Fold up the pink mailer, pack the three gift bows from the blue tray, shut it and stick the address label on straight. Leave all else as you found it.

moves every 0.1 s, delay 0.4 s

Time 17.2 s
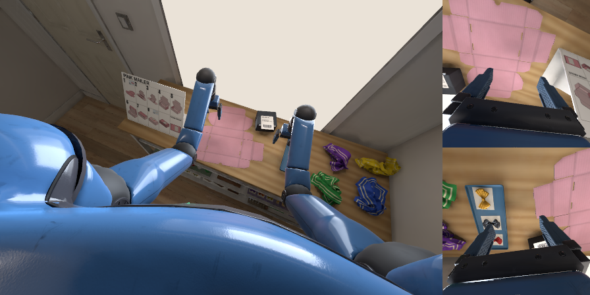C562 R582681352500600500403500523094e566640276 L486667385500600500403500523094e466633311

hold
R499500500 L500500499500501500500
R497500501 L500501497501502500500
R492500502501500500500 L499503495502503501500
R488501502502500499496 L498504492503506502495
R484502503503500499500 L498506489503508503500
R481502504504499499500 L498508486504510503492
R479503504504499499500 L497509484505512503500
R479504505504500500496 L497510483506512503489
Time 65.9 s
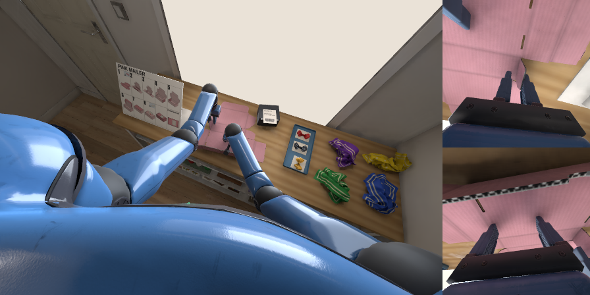C562 R519704368508594533403500522080e542640275 L487696397500600499403500525022e468625321

R500502503500500500500 L500502503
hold
L500503503500500500500
L500503500
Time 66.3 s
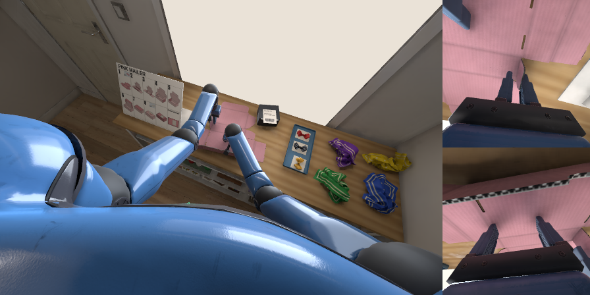C562 R519704369508594534403500522080e542640276 L488696398499600500403499525019e468624323

hold
hold
hold
L500502500
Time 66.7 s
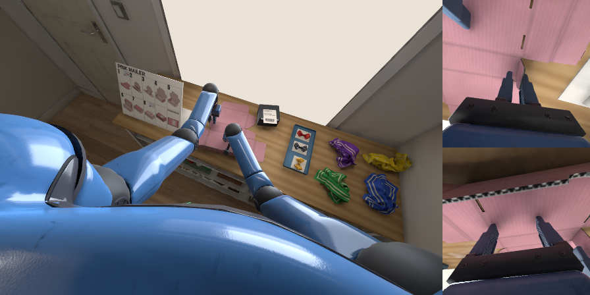C562 R519703368508594534403500523080e542640274 L488696397499600499403499525018e469624322

L501501500500500499500
L502501500
L503501499
L503502499
L503503500
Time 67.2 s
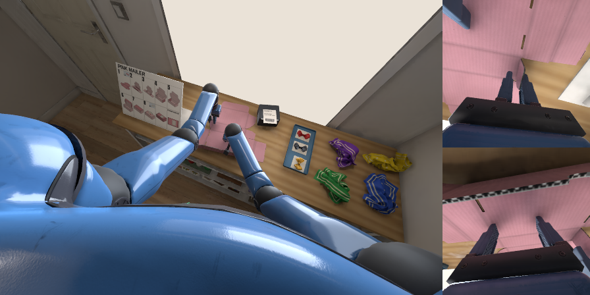C562 R519704368508594534403500523080e542640274 L488696398499600500403499525018e469624322

L502505500
L501507500
L500507500
L500507500
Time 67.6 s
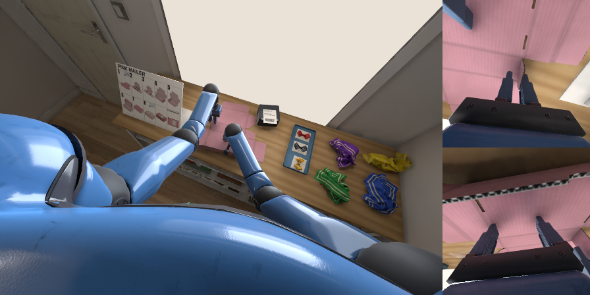C562 R519704368508594534403500523080e542640274 L489696397500600500403500525019e469624321

L499506500
L499504501
L500503501
hold
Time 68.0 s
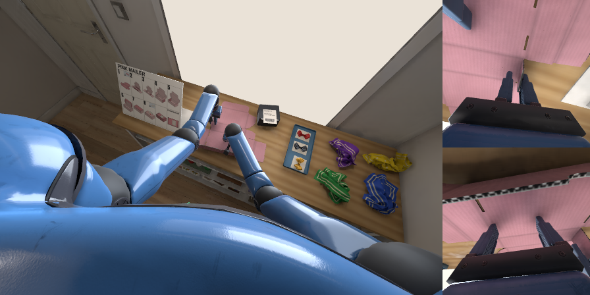C562 R519704368508594533403500523080e542640274 L489698397500600500403500525019e469624321

hold
hold
hold
hold
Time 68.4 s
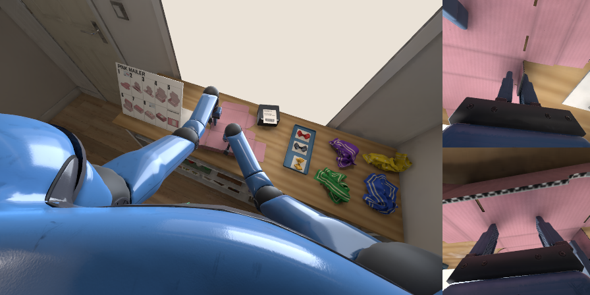C562 R519704368508594534403500523080e542640274 L489700397500600500403500525018e469623322

L501499500
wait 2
R499503500 L500500499500500500497
R498503499
R498504499 L499501500499500500500
R498506499 L498501501
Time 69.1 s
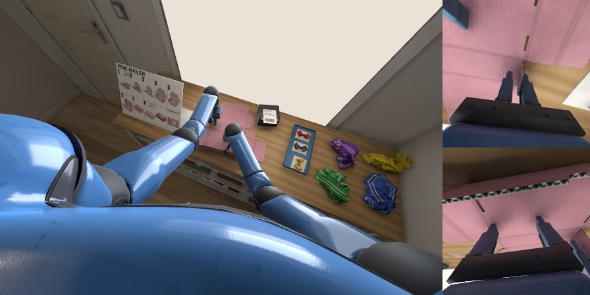C562 R519704368508594533403500523080e542640274 L489699397500600500403500525019e469624322

L496500502500500500497
R498507499 L495500502
L496500502500500499497
L496500502
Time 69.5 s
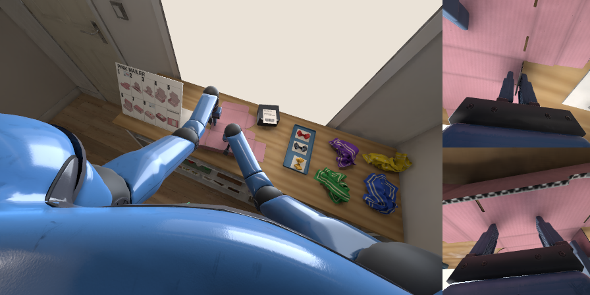C562 R518704368508594534403500523080e542640274 L488699397500600499403500525016e468623322

L497501502500500500497
L499501501
hold
hold
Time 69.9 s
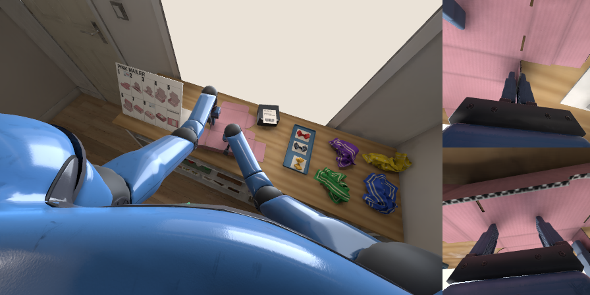C562 R518704368508594534403500523080e542640274 L487699398501600500403501525010e467624322

R498507499
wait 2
L499501500
L498500499500499500500
L497499498501499500500
L497498497502499499500
L498498497502500499500
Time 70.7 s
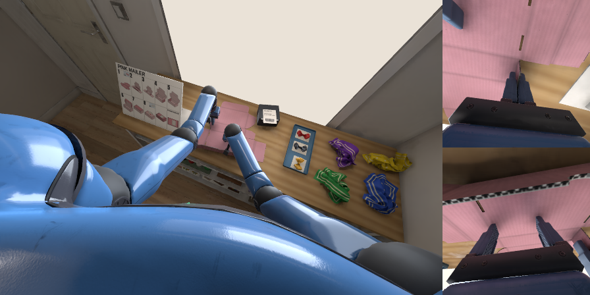C562 R518704368508594534403500523080e542640274 L486699398500600500403500526007e467624322

L499498496502500499500
L499498496
L499498496501500500500
L499498495502500500500
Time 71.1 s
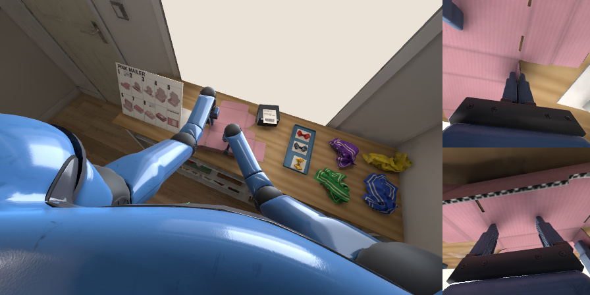C562 R518704368508594534402500522080e542640274 L486699396501600503403500525007e466628318

L499498495502500499500
L499499494502500499500
L499499494502500499500
L499500494
